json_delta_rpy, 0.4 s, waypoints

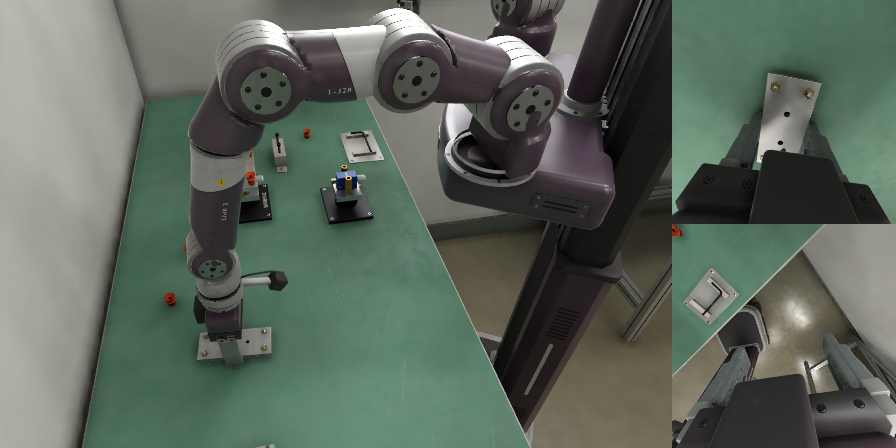R 322 -432 1066, 0 0 -100, 0 -100 0, 94. L 402 416 833, 0 0 -100, 43 -90 0, 54. Base. Camera 74 808 1554, 25 -69 -68, -94 -34 -1

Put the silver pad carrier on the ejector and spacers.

{"right": {"rotation": {"roll": 0.0, "pitch": -0.1, "yaw": 0.0}}, "left": {"position": {"x": 0.4, "y": 0.5, "z": 12.5}, "rotation": {"roll": 0.0, "pitch": 0.0, "yaw": -0.7}, "grip": 0.46}, "base": {"forward": 0.1, "left": -0.1, "turn_left": 0.0}}
